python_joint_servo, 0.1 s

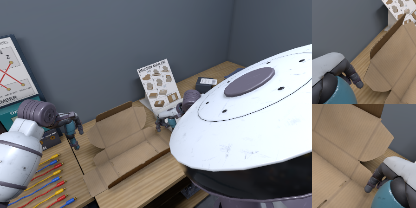R joints 60 58 -38 119 56 -66 36, 666 -231 69, -4 18 -98, 97 25 1, 48, tips 22 11 153, 22 105 154, 9 54 93. L joints 89 47 -48 107 69 -82 24, 745 169 223, -9 -7 -99, -89 45 5, 49, tips 21 -11 153, 21 -106 155, 9 -54 93. Torso joints 454. Base. Camera 16 202 808, 70 -42 -57, -56 -82 -9
right.servo_j([1.044, 1.021, -0.662, 2.084, 0.969, -1.150, 0.631])
right.gripper.move(0.048)
right.move_thumb(0.022, 0.011, 0.153)
right.move_index(0.022, 0.105, 0.154)
right.move_middle(0.009, 0.054, 0.093)
left.servo_j([1.550, 0.818, -0.845, 1.864, 1.198, -1.423, 0.427])
left.gripper.move(0.049)
left.move_thumb(0.021, -0.011, 0.153)
left.move_index(0.021, -0.106, 0.155)
left.move_middle(0.009, -0.054, 0.093)
torso.move(0.454)
base.move(0.000, 0.000, 0.000)

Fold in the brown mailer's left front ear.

right.servo_j([1.103, 0.979, -0.698, 2.051, 1.054, -1.162, 0.456])
right.gripper.move(0.049)
left.servo_j([1.425, 0.923, -0.804, 1.961, 1.188, -1.281, 0.535])
left.move_middle(0.008, -0.054, 0.093)
